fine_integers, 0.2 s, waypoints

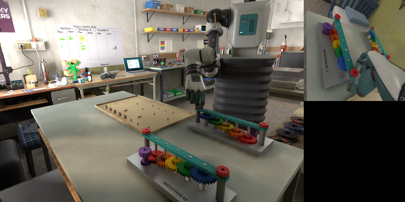R 569 -184 906, 1 -1 -100, 94 35 0, 15, tips 18 27 107, 18 68 108, 6 44 71, -10 41 63, -21 40 57. Base. Camera 1293 -85 1160, -88 -37 -30, -38 92 -3
56876,-18402,90563,17897,25702,-23,1468,1775,2654,10678,1831,6812,10820,634,4430,7133,-1019,4061,6330,-2135,3999,5681,0,0,0

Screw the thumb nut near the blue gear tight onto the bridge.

56879,-18457,90568,17902,25692,-32,1174,439,2857,10681,3063,6403,10823,633,4431,7144,-1020,4060,6305,-2098,4003,5639,-2,0,-2
